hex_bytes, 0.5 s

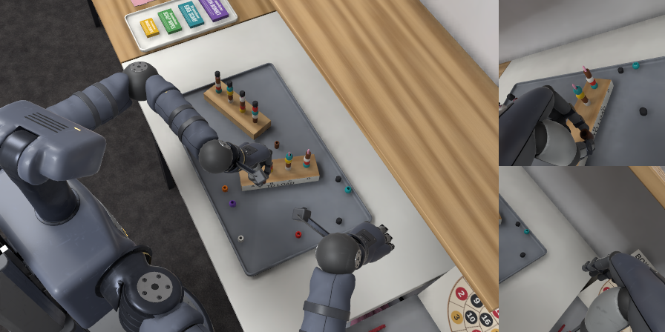R 208 1049 433, 0 100 0, 73 0 68, 96, tips 15 -12 123, 21 106 124, 4 106 125, -13 107 122, -28 104 102. L 28 1182 690, 16 98 -10, -59 2 -81, 3, tips 15 -33 125, 16 -57 126, 7 -44 67, -10 -41 59, -21 -40 54. Camera 1301, 0 85 52, 100 1 0

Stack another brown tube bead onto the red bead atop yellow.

8008008008008008000008008008008008008008008008008008008008008008006AA4DF64D82D81C80BFFF800800800800800800800800800800800800800800800
